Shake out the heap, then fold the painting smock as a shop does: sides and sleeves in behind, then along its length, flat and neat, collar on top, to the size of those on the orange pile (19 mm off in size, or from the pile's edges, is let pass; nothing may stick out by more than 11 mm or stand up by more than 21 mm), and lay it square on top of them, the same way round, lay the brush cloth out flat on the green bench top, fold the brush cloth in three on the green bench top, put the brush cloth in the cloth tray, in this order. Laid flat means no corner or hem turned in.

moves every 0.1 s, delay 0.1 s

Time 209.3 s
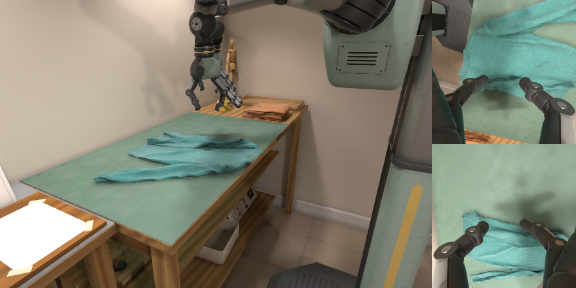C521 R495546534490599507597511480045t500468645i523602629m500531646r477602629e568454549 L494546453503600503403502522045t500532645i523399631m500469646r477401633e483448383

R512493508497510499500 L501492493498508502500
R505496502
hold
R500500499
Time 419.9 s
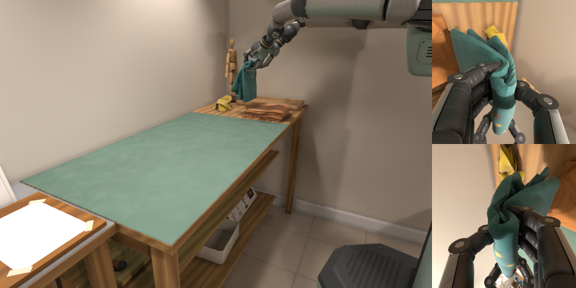C521 R556530633428569508563569465009t500487645i523513647m500514645r477514648e677477594 L542530605455569556436431535005t500513645i523488647m500489644r477487647e575472489

hold
hold
hold
hold
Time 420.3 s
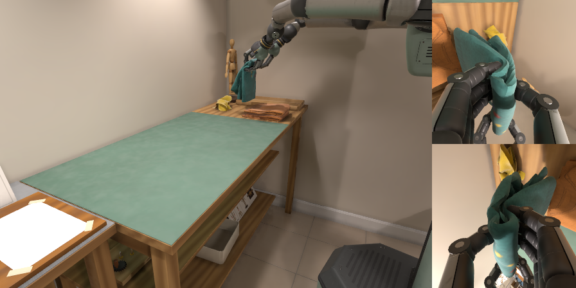C521 R556530633428569508563569465009t500487645i523513647m500514645r477514648e677477594 L542530605455569556436431535005t500513645i523488647m500489644r477487647e575472489

hold
hold
hold
hold
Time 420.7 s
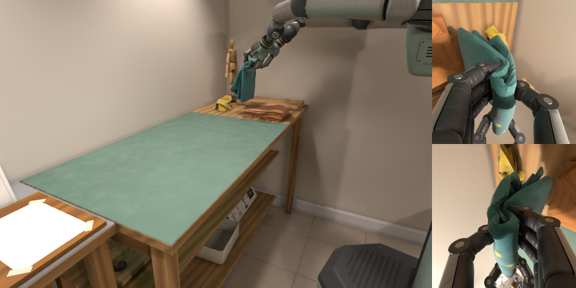C521 R556530633428569508563569465009t500487645i523513647m500514645r477514648e677477594 L542530605455570556436431535005t500513645i523488647m500489644r477487647e575472489

hold
hold
hold
hold
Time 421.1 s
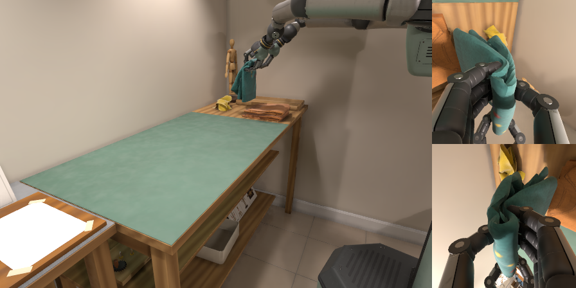C521 R556530633428569508563569465009t500487645i523513647m500514645r477514648e677477594 L542530605455569556436431535005t500513645i523488647m500489644r477487647e575472489

hold
hold
hold
hold
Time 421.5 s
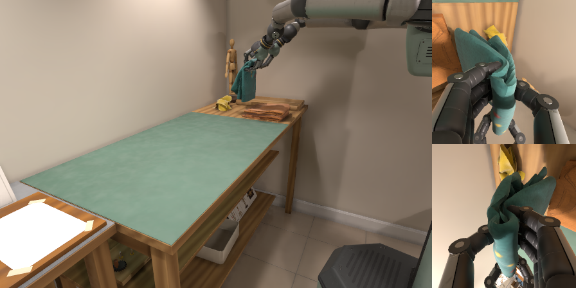C521 R556530633428569508563569465009t500487645i523513647m500514645r477514648e677477594 L542530605455569556436431535005t500513645i523488647m500489644r477487647e575472489

hold
hold
hold
hold
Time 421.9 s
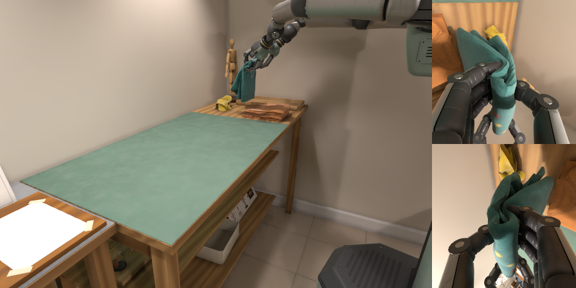C521 R556530633428569508563569465009t500487645i523513647m500514645r477514648e677477594 L542530605455569556436431535005t500513645i523488647m500489644r477487647e575472489

hold
hold
hold
hold
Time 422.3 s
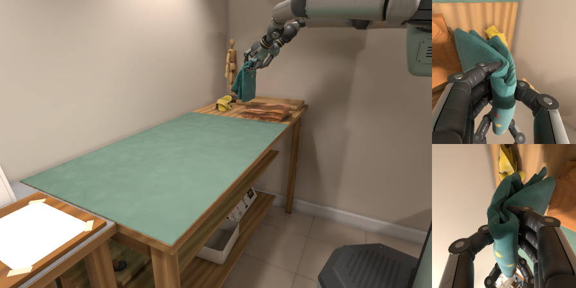C521 R556530633428569508563569465009t500487645i523513647m500514645r477514648e677477594 L542530605455569556436431535005t500513645i523488647m500489644r477487647e575472489

hold
hold
hold
hold
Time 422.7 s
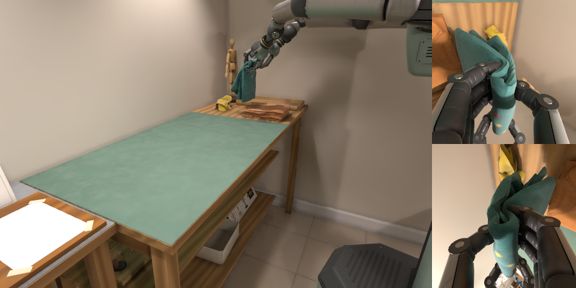C521 R556530633428569508563569465009t500487645i523513647m500514645r477514648e677477594 L542530605455569556436431535005t500513645i523488647m500489644r477487647e575472489

R500504499 L500503498
R499509499501499501500 L499508499501500501500
R499511499 L499511500
R499509500501500501500 L499510499501500501500
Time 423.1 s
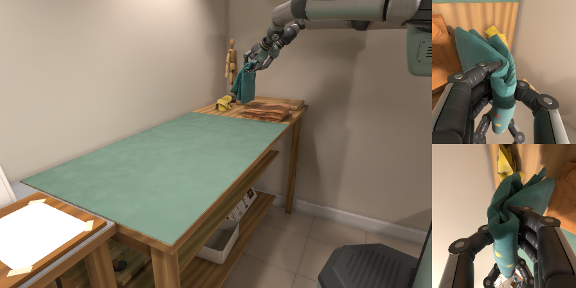C521 R556533633428569508563570466009t500487645i523513647m500514645r477514648e677478594 L541533606455569557437430534005t500513645i523488647m500489644r477487647e575473490

R499509499 L499509499
R499510498501500502500 L499509499
R499510498 L499509499500500501500
R500509499 L499509499501500502500
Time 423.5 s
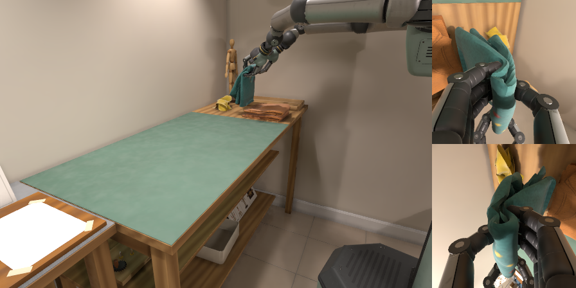C521 R555538633427568509562571466009t500487645i523513647m500514645r477514648e677481594 L541538606454568557437430534005t500513645i523488647m500489644r477487647e575476490

R500509499 L499510498
R500510498501500501500 L499510497
R503507496 L503507496501500501500
R508504494 L508504494
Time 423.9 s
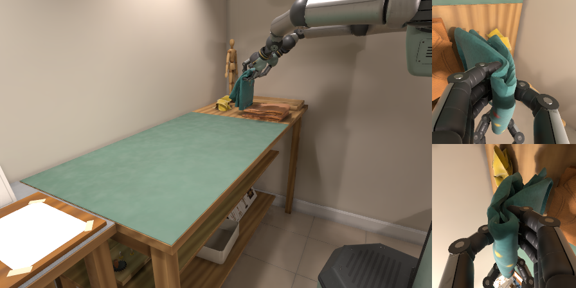C521 R555542634426567509561572467009t500487645i523513647m500514645r477514648e676484594 L540542606453567558438429533005t500513645i523488647m500489644r477487647e575479490

R511502493500500501500 L511502492
R511501493501500502500 L511501492
R510501493 L510502492500500501500
R509502493 L509504493
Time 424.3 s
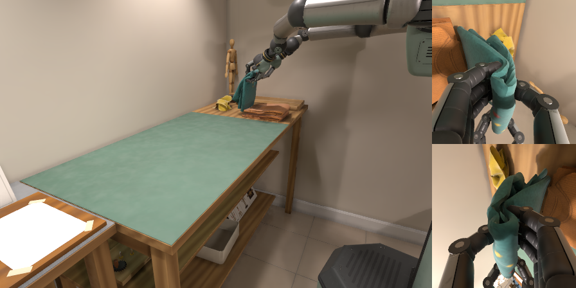C521 R559544631425566510560573467009t500487645i523513647m500514645r477514648e683486596 L545544604453566558439428533005t500513645i523488647m500489644r477487647e573479488

R509503492500500501500e509500502 L509504494501500501500
R511503493 L509502494
R511502493 L510502493
R511502493501500501500 L510503492
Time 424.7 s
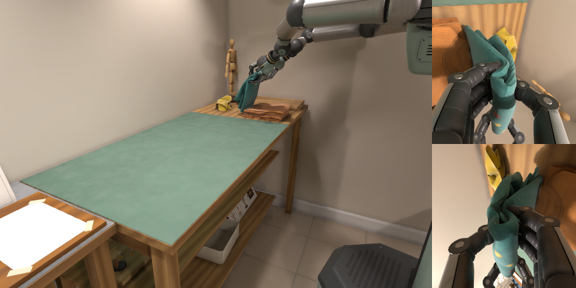C521 R563546629425565510559574467009t500487645i523513647m500514645r477514648e688486598 L548546602452565558440427533005t500513645i523488647m500489644r477487647e571479487

R510502493 L510503493501500501500
R510503494 L510504493
R509504494500500501500 L510505493
R508505493 L509504493501500501500
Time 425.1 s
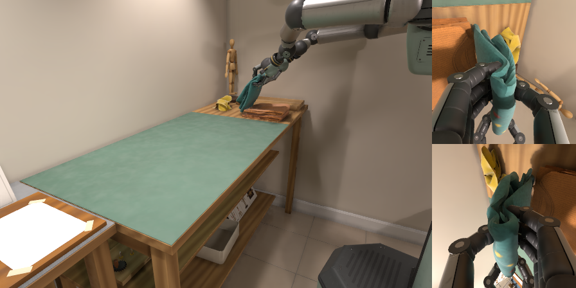C521 R568548627424564511559574468009t500487645i523513647m500514645r477514648e694488599 L553548599451565559441426532005t500513645i523488647m500489644r477487647e570480485

R508505493501500502500 L509505493
R509505494 L509505493501500501500
R510506493501500501500 L509505494501500502500
R509505493 L509505494
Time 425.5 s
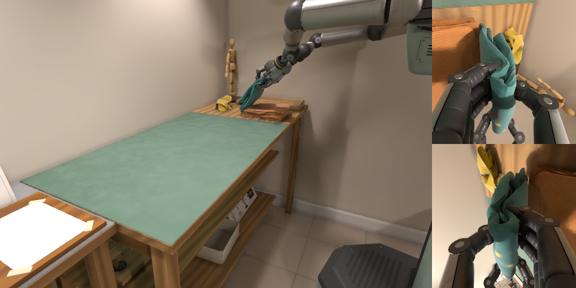C521 R571551624423563511557576468009t500487645i523513647m500514645r477514648e699490600 L557551597450563560442425531005t500513645i523488647m500489644r477487647e569482484

R509505493501499502500 L509505494
R510506493 L509505493501500501500
R510505493501500501500 L509506493501500502500
R509504493 L510506493
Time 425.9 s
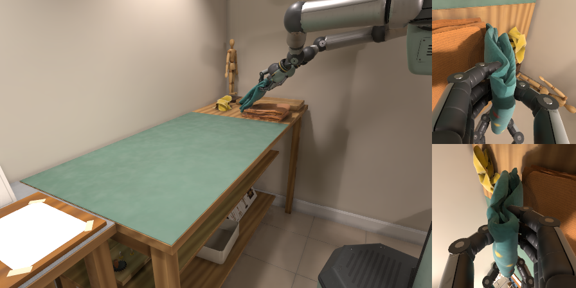C521 R575554622422561512556577469009t500487645i523513647m500514645r477514648e704492600 L561553595449562560444423531005t500513645i523488647m500489644r477487647e569484484

R509505494501500502500 L510506493501500501500
R509506494 L510506493501500501500
R510506494 L509506494
R509505494501500501500 L509505494501500501500
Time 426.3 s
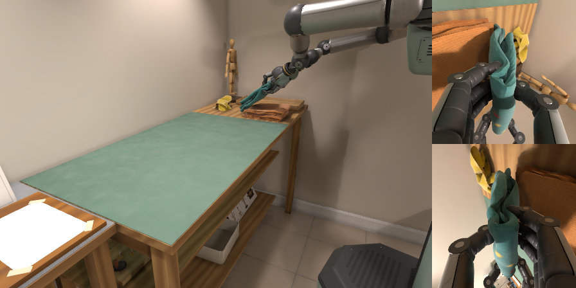C521 R579556620421560512555578470009t500487645i523513647m500514645r477514648e709493600 L565557593448560561445422530005t500513645i523488647m500489644r477487647e569486483

L506502495
R502499498500500501500 L502500497
R500498498
hold
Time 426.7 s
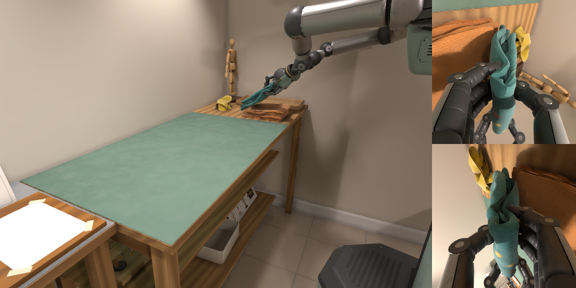C521 R581558619420559513554579470009t500487645i523513647m500514645r477514648e711494600 L567558592448559561445422530005t500513645i523488647m500489644r477487647e569487483

hold
hold
L500498499
R500498499 L499498499
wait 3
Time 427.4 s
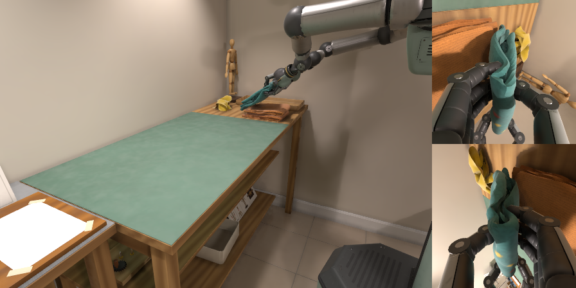C521 R581558619420559513554579470009t500487645i523513647m500514645r477514648e711494600 L566558592448559561445422530005t500513645i523488647m500489644r477487647e569487483

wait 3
R502502497 L503502496500500501500
R505505495501500501500 L505505495
R506507495501500502500 L506506495501500502500
R506506495501500502500 L507506495
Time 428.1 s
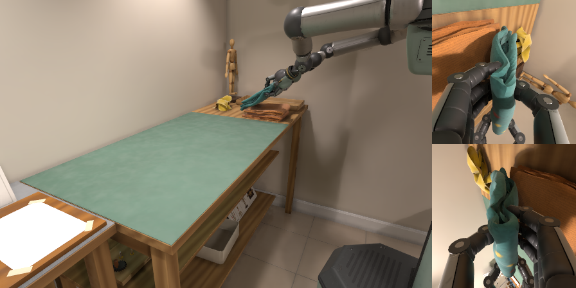C521 R582560618420558513553580471009t500487645i523513647m500514645r477514648e712495599 L567559591447559561446421529005t500513645i523488647m500489644r477487647e569487483

R506505495501500502500 L507506495501500501500
R506506495 L506506495501500501500
R506507495501500501500 L505506495501500502500
R506506495501500502500 L505506496
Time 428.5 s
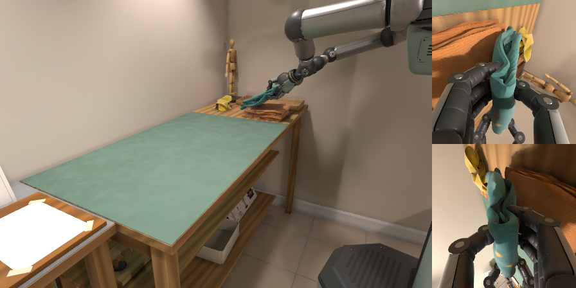C521 R584563617419557513552581471009t500487645i523513647m500514645r477514648e715497599 L570563590446557562448419529005t500513645i523488647m500489644r477487647e570489484

R506506496501500502500 L506506496501500501500
R507507496501500501500 L506507495501500502500
R506506496501500502500 L506507494
R506506496501500502500 L506506495501499501500
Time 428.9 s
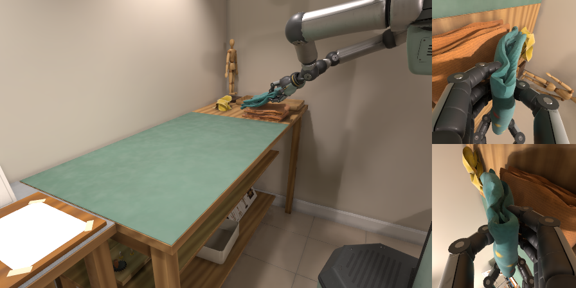C521 R587566616418555514550582472009t500487645i523513647m500514645r477514648e718499598 L573566588445555563450418528005t500513645i523488647m500489644r477487647e570491484

R506505495 L506505496501499501500
R505504496501500501500 L505504496501500501500
R505505496 L505504496
R505505496 L505505496500500501500
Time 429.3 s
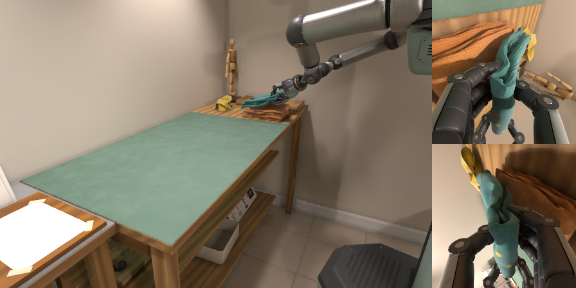C521 R589569615417553515548583473009t500487645i523513647m500514645r477514648e720500598 L575568587444554563451417527005t500513645i523488647m500489644r477487647e571493485

R505504496501501501500 L505505496
R505504496 L505504496501499501500
R505504496 L505504496
R505504496501500501500 L505505496500500501500
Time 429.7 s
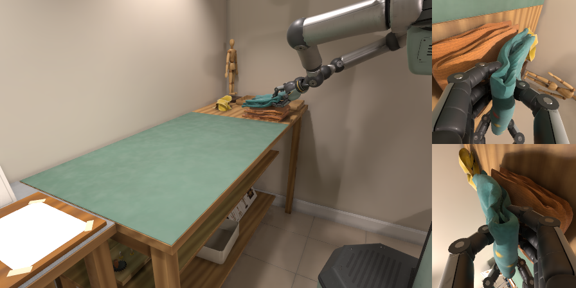C521 R591571613416552516548584474009t500487645i523513647m500514645r477514648e721501597 L577571586442553563452416526005t500513645i523488647m500489644r477487647e572495485

R505504496 L505504496500500501500
R505503496 L505505496
R505504496501500501500 L505505496
R505504496 L505504496500499501500
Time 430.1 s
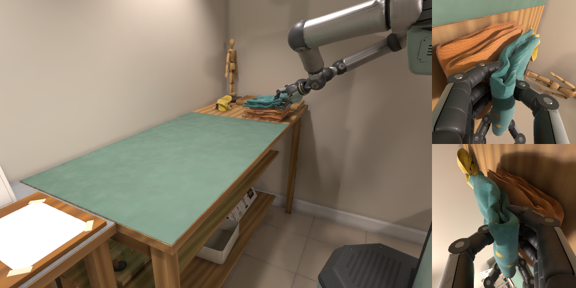C521 R593574612416552517547585474009t500487645i523513647m500514645r477514648e723502597 L579574585442552563452416526005t500513645i523488647m500489644r477487647e574497486

R503502496 L503502496
hold
hold
R500499499
Li500501501
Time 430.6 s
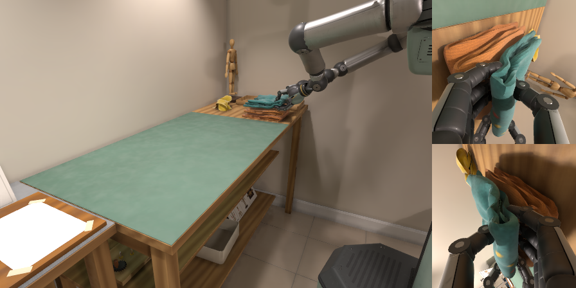C521 R594575612416551517546585475009t500487645i523513647m500514645r477514648e724503597 L580575584441552562453416526005t500513645i523489646m500489644r477487647e574499486

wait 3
Lt500515500i500499499m500498503r500500499
Lt500521502
Lt500528504m500498502
Lt500528501i500497499
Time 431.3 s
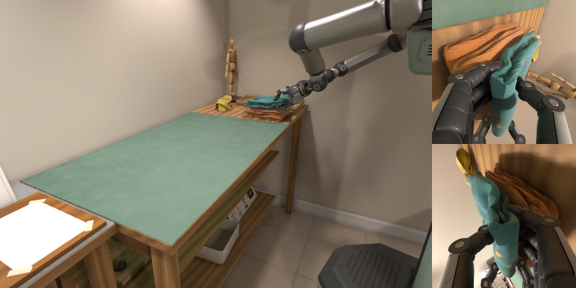C521 R594575612416551517546585475009t500487645i523513647m500514645r477514648e724503597 L580575584441552562453416526020t500525646i523489647m500488647r477487646e574499486

Lt500528499i500496500
Lt500526497i500495500
Lt500519498i500494502
Lt500514498
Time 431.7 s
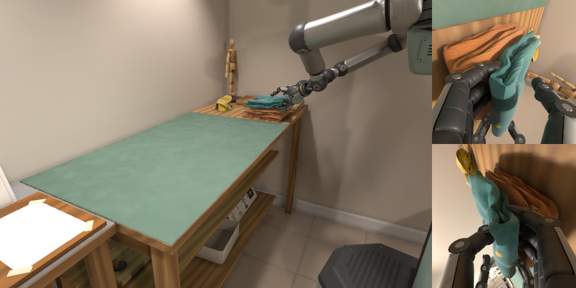C521 R594575612416551517546585475009t500487645i523513647m500514645r477514648e724503597 L580575584441552562453416526050t500555647i523487646m500487647r477487646e574499486

Lt500511499i500495503
Lt500509499i500497503
Li500499502
Li500501501
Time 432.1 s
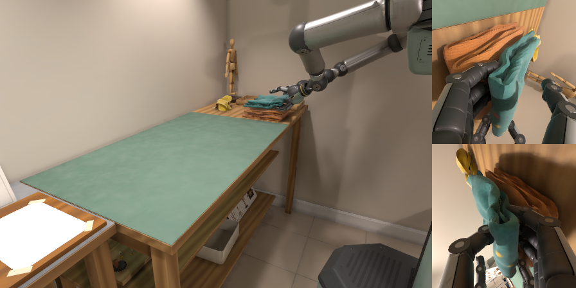C521 R594575612416551517546585475009t500487645i523513647m500514645r477514648e724503597 L580575584441552562453416526063t500568645i523485648m500487647r477487646e574499486

L500499499i500503499
Rt500499499i500500499m500499502r500499499 Li500505497
Rt500481501 Li500503497
Rt500473504
Rt500472503 Li500499500
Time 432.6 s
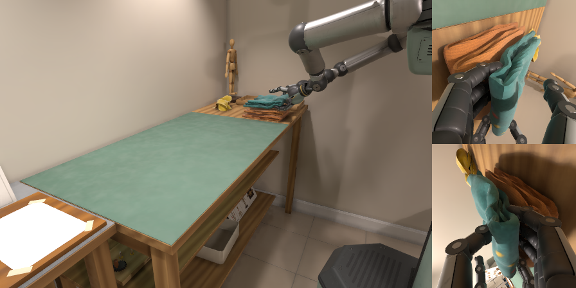C521 R594575612416551517546585475019t500479646i523513647m500515647r477514647e724503597 L580575584441552562453416526065t500570645i523489646m500487647r477487646e574499486

Rt500472500 Li500498501
Rt500472498
Rt500477497 Li500498501
Rt500483498 Li500497501
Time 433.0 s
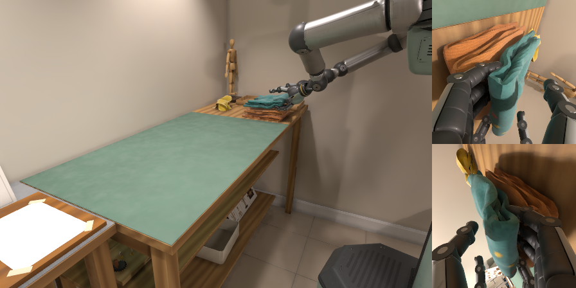C521 R594575612416551517546585475049t500447647i523513646m500513647r477514647e724503596 L580575584441552562453416526065t500570645i523488646m500487647r477487646e574499486

Rt500487498 Li500497501
Rt500491499 Li500496501
Rt500494499
Li500497500
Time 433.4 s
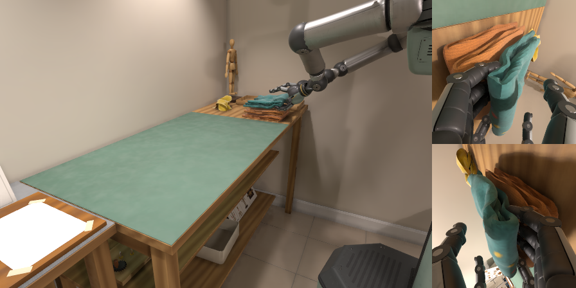C521 R594575612416551517546585475064t500432645i523513646m500513647r477514647e724503596 L580575584441552562453416526065t500570645i523487647m500487647r477487646e574499486

hold
Li500499500
R503499497 L503499497501501500500i500499500
R505498496499500499500 L505499496501501499500i500500501
R506498496 L506499495
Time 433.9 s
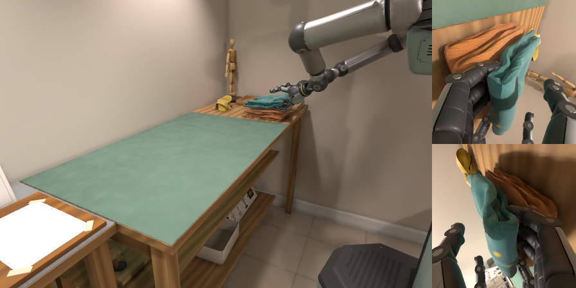C521 R595575611416551517546585475066t500430645i523513646m500513647r477514647e724503596 L580575584441552562453415526065t500570645i523487646m500487647r477487646e574498486

R506498496499499500500 L506499495500501499500i500501501
R506499495 L506499495500501499500i500501500
R505498496499499499500 L506498495i500501499
R506498496 L506498495500501499500i500500499
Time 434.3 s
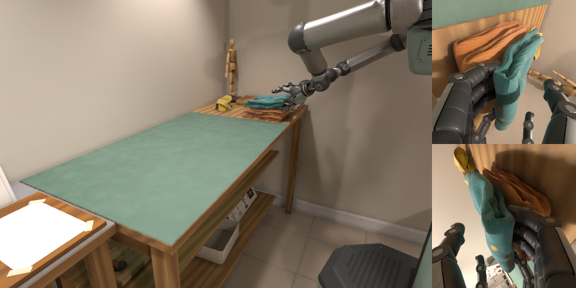C521 R598575610416552515547584474066t500430645i523513646m500513647r477513647e726502596 L583575582443553563452416526065t500570645i523488647m500487647r477487646e573499485

R507498495 L506498495
R506499495499499499500 L506498496500500499500
R506499495 L507499496500501498500
R506498496499499500500 L506499495
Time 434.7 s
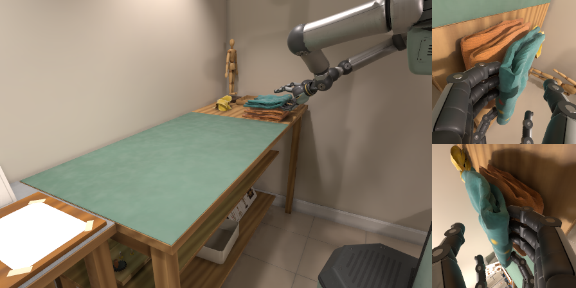C521 R600575608417553513549583473066t500430645i523513646m500513647r477513647e729501596 L586574581444553564451417527065t500570645i523487646m500487647r477487646e573500485

R507499495 L506499494500501499500
R508499494499499499500 L508499494
R508500494 L508499495501501499500
R508500495499499499500 L508499495501501498500
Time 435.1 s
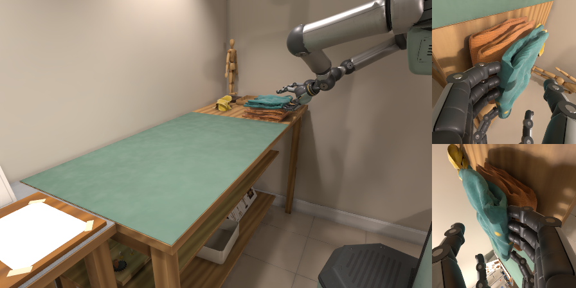C521 R603574607417554511550582472066t500430645i523513646m500513647r477513647e731500596 L589575579447555565450418528065t500570645i523487646m500487647r477487646e572500484

R508500495 L507499495
R507500495499499499500 L507500494500501499500
R508500494499498499500 L507500494500501499500
R509499494499499499500 L508498494499501498500
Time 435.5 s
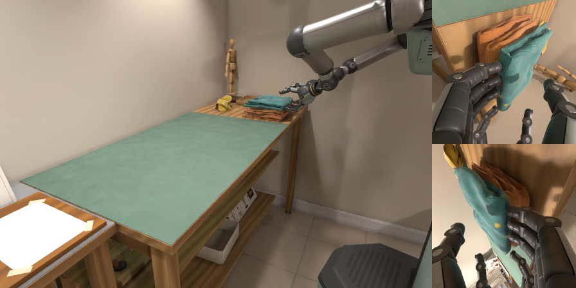C521 R607575605417556509551581472065t500430645i523513646m500513647r477513647e734499595 L592575577449555566449419528065t500570645i523487646m500487647r477487646e572501483

R510498494498500498500 L510497493499501497500
R510497493498499498500 L510498493499500497500
R509496493498499498500 L510498493499500497500
R509496494498499497500 L510498493499501497500e501504500
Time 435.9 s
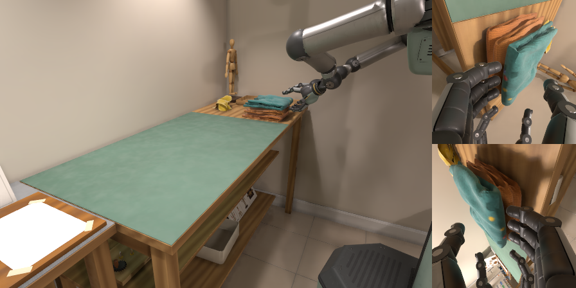C521 R611575603418557507553579470065t500430645i523513646m500513647r477513647e737497595 L596574575451558565446421530065t500570645i523487646m500487647r477487646e571504481

R508497494e503493501 L509498494499501497500
R505498496499500499500 L506497496
R502498498
hold
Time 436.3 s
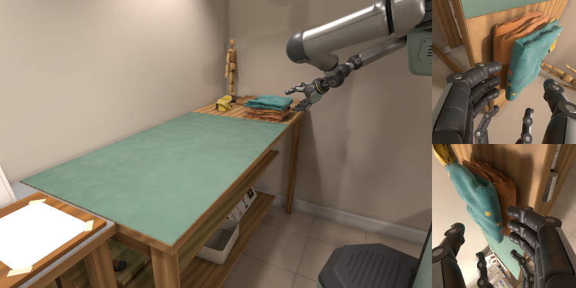C521 R614574601420560505556577469065t500430645i523513646m500513647r477513647e739495595 L600574573454561565443424531065t500570645i523487646m500487647r477487646e571506481

hold
R497489500500502495500 L497489495498500496500
R494479501500504491500 L494479490496500492500
R491474501500504490500 L492475487495500491500
R491476501500504489500 L492476487495500491500
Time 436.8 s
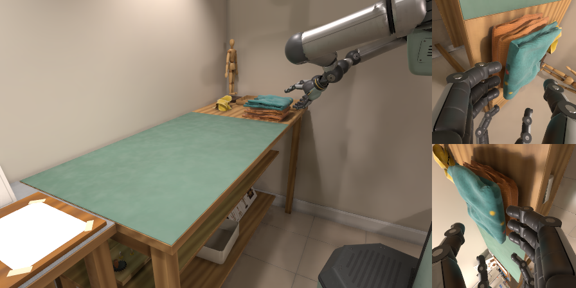C521 R613570601424565507560573467065t500430645i523513646m500513647r477513647e738493596 L598569571458566563439429534065t500570645i523487646m500487647r477487646e569507477

R492476502500505489500 L492475488495499491500e491486495
R492477502501505489500 L491476489494499491500e489474497
R488483505501503491500 L485479493492499493500e490464501
R482490508501501492500 L478482498491499496500e492458504
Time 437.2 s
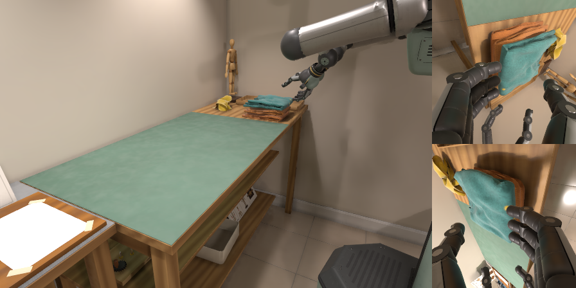C521 R610560603436576512568563462065t500430645i523513646m500513647r477513647e729488599 L595560566468575557429441539065t500570645i523487646m500487647r477487646e565501474

R480494509501500492500 L474483501490499497500e496456505
R480494510501500493500 L473484501489498497500e499458506
R480493510501501493500 L474483501489498496500e503459507
R481493510501501493500 L474483502489499496500e506462507
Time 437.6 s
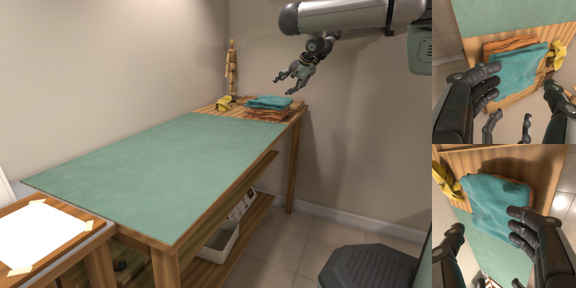C521 R603557607445582513574556463065t500430645i523513646m500513647r477513647e714485601 L585553566471584546426449545065t500570645i523487646m500487647r477487646e562482476

R480493510501500493500 L473482502489499497500e510464509
R480494510501500493500 L473483501490498497500e513466511
R480494509501500493500 L473484502490498497500e517469513
R479493508501500493500 L472484502489499497500e521473516
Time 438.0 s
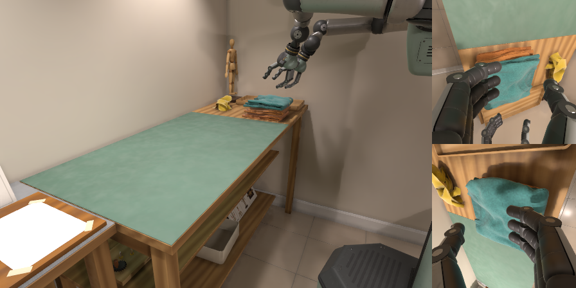C521 R593555613455588514580547463065t500430645i523513646m500513647r477513647e699482600 L572546567475592529422463551065t500570645i523487646m500487647r477487646e566466479

R480495508501501492500 L473485501489499497500e526478520
R481494508501501493500 L475485501490498497500e529483522
R489496503 L486490500
L496495499
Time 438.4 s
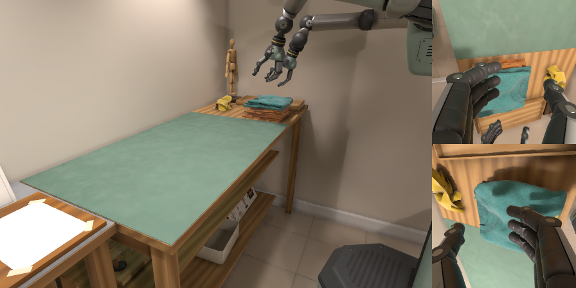C521 R584553617465592515584538462065t500430645i523513646m500513647r477513647e682478596 L560540569479597513419476554065t500570645i523487646m500487647r477487646e576455487

L501499497
hold
hold
hold
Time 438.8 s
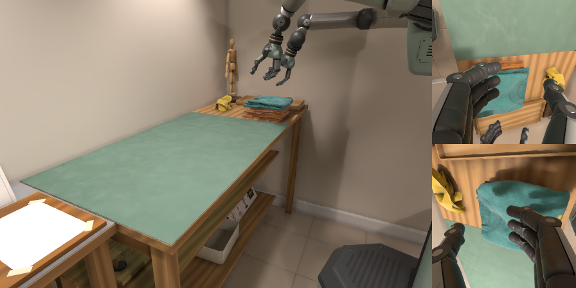C521 R583552617465593515585538462065t500430645i523513646m500513647r477513647e680477596 L559538569479597512419476554065t500570645i523487646m500487647r477487646e577454487

R500500499 L500501498
R500500499 L500501498
hold
hold
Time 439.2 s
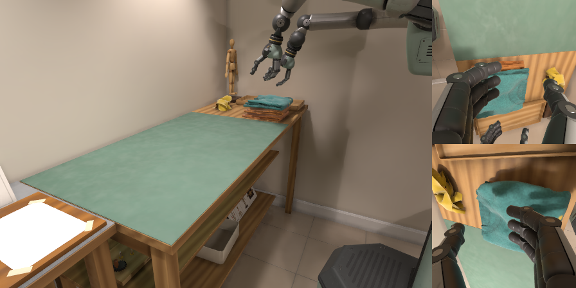C521 R583553617465593515585538462065t500430645i523513646m500513647r477513647e680477596 L559539569479597512419476554065t500570645i523487646m500487647r477487646e577455487

Rt500500502i500490497m500491498r500491498
Rt500494499i500484493m500484493r500484493
Rt500489497i500484493m500484493r500484493
Rt500486494i500485492m500485492r500485492
Rt500487494i500489493m500489493r500489493
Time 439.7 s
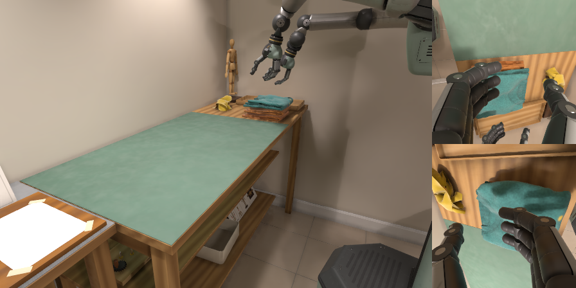C521 R583553617465593515585538462057t500426645i523500641m500500642r477501642e680477596 L559539569479597512419476554065t500570645i523487646m500487647r477487646e577455487

Rt500488493i500492493m500492493r500492493
Rt500490494i500495494r500495494
Rt500491494i500497495m500497495r500496495
Rt500494496i500497495m500497495r500497495
